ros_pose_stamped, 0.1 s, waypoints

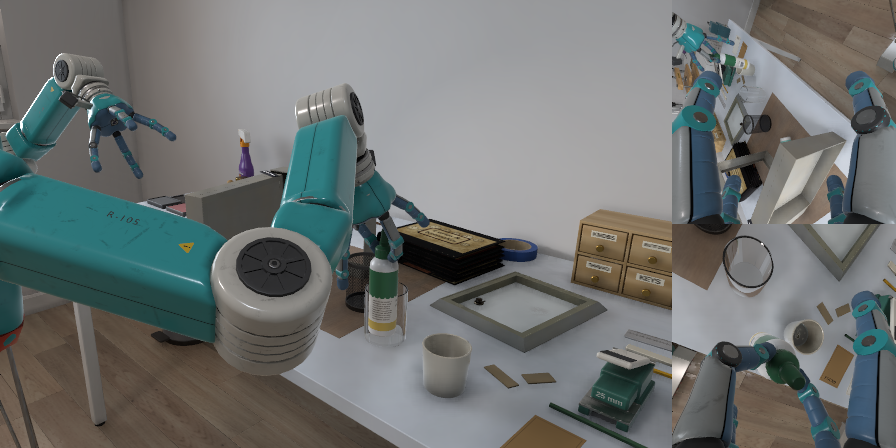R 525 -408 210, 42 -10 -90, -25 -97 0, 21, tips 0 -19 123, 77 0 121, 0 15 123, -78 0 121. L 408 90 310, 9 -77 -64, -95 13 -29, 126, tips 0 73 123, 73 0 123, 0 -73 123, -73 0 123. Camera -26 -837 464, 69 66 -29, 69 -72 0
right_pose: {position: {x: 0.5251, y: -0.4084, z: 0.2097}, orientation: {x: 0.968, y: -0.122, z: 0.220, w: 0.026}}
right_gripper: {position: 0.0208}
right_thumb: {thumb_x: 0.0000, thumb_y: -0.0189, thumb_z: 0.1227}
right_index: {index_x: 0.0771, index_y: 0.0000, index_z: 0.1215}
right_middle: {middle_x: 0.0000, middle_y: 0.0153, middle_z: 0.1225}
right_ring: {ring_x: -0.0784, ring_y: 0.0000, ring_z: 0.1208}
left_pose: {position: {x: 0.4077, y: 0.0905, z: 0.3099}, orientation: {x: 0.546, y: -0.721, z: 0.368, w: 0.216}}
left_gripper: {position: 0.1261}
left_thumb: {thumb_x: 0.0000, thumb_y: 0.0727, thumb_z: 0.1231}
left_index: {index_x: 0.0728, index_y: 0.0000, index_z: 0.1231}
left_middle: {middle_x: 0.0000, middle_y: -0.0728, middle_z: 0.1231}
left_ring: {ring_x: -0.0728, ring_y: 0.0000, ring_z: 0.1231}

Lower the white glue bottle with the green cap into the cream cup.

right_pose: {position: {x: 0.5543, y: -0.4501, z: 0.2337}, orientation: {x: 0.968, y: -0.115, z: 0.221, w: 0.021}}
right_gripper: {position: 0.0064}
right_thumb: {thumb_x: 0.0000, thumb_y: -0.0044, thumb_z: 0.1146}
right_index: {index_x: 0.0750, index_y: 0.0000, index_z: 0.1214}
right_middle: {middle_x: 0.0000, middle_y: -0.0065, middle_z: 0.1095}
right_ring: {ring_x: -0.0761, ring_y: 0.0000, ring_z: 0.1220}
left_pose: {position: {x: 0.4075, y: 0.0903, z: 0.3104}, orientation: {x: 0.546, y: -0.721, z: 0.368, w: 0.215}}
